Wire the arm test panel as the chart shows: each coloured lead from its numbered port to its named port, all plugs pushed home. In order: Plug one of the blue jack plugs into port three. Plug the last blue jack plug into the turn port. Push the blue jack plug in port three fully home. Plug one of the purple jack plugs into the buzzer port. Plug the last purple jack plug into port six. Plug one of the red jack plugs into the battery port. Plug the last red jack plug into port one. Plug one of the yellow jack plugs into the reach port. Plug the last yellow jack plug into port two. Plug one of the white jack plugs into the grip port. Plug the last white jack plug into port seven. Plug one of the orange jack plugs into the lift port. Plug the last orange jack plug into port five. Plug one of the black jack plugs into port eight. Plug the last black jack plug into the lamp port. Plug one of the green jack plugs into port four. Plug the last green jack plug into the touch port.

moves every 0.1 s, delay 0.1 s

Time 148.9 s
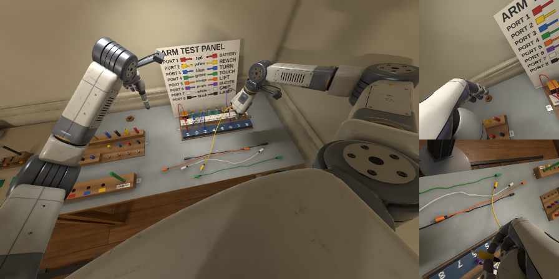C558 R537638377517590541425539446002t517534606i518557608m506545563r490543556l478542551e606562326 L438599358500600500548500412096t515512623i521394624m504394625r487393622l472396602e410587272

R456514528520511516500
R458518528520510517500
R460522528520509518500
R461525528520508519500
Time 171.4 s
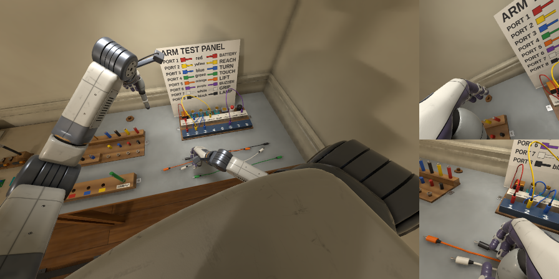C558 R479675325451586484468500595011t518529606i517566608m507543574r490540566l479539559e583631268 L438599358500600500548500412096t515512623i521394624m504394625r487393622l472396602e410587272

R483507494500501500500
R476511492
R474516491
R478520493
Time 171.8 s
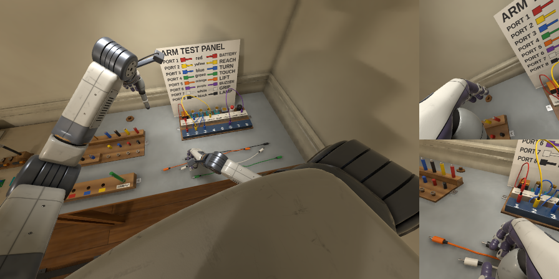C558 R472679322451586484469500595011t518529606i517566608m507543574r490540566l479539559e575634265 L438599358500600500548500412096t515512623i521394624m504394625r487393622l472396602e410587272

R487521496
R494518497
R499512497
R502506496
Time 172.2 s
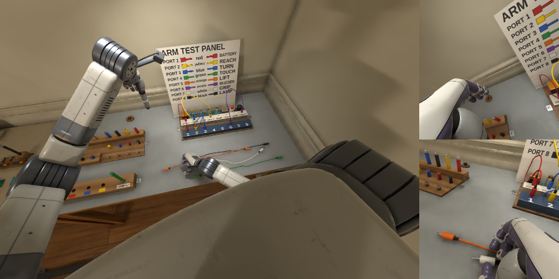C558 R467686320451586484469500595011t518529606i517566608m507543574r490540566l479539559e571635263 L438599358500600500548500412096t515512623i521394624m504394625r487393622l472396602e410587272

R503502495
R504500493
R504500493
R503500493
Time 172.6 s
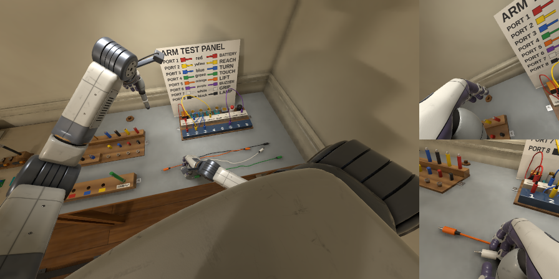C558 R468687318451586484469500595011t518529606i517566608m507543574r490540566l479539559e572635261 L438599358500600500548500412096t515512623i521394624m504394625r487393622l472396602e410587272

hold
R500501500
R499502502
R499505502
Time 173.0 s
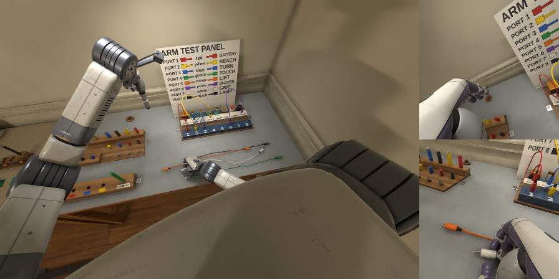C558 R469687317451586484469500595011t518529606i517566608m507543574r490540566l479539559e572635260 L438599358500600500548500412096t515512623i521394624m504394625r487393622l472396602e410587272

hold
R500503500
Ri500499499l500500501
hold
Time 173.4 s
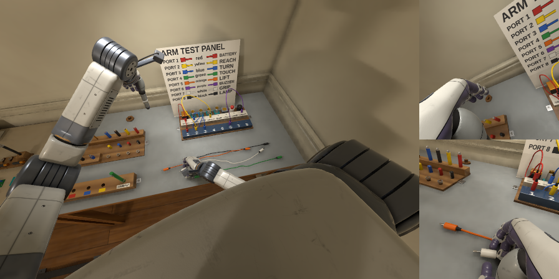C558 R469688317451586484469500595011t518529606i517566608m507543574r490540566l479539559e571635260 L438599358500600500548500412096t515512623i521394624m504394625r487393622l472396602e410587272

Rl500499501
Rt500502500i500498500
Rt500505500i501495500
hold
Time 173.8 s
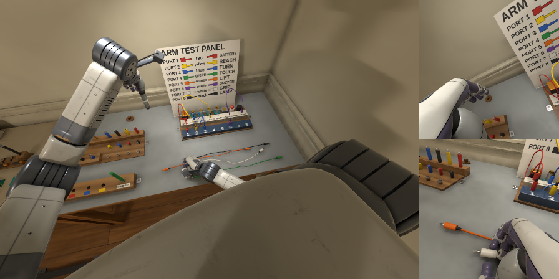C558 R469689317451586484469500595010t518530606i518565608m507543574r490540566l479538560e571635260 L438599358500600500548500412096t515512623i521394624m504394625r487393622l472396602e410587272

Ri501495500l500501500
Ri500495500
Rt500501500i500495500
Rt500499500i500498499
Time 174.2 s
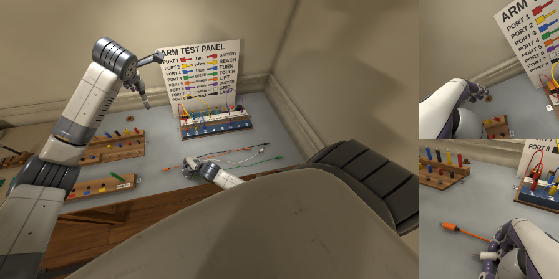C558 R469689317451586484469500595003t517533606i518560608m507543574r490540566l479539560e571635260 L438599358500600500548500412096t515512623i521394624m504394625r487393622l472396602e410587272

Rt501503499i501496498m500500498r500500499l500500499
Rt501506497i501493497m500500497r500500497l501500497
Rm500500497
Rt500506497m500500497r500500497l501500497
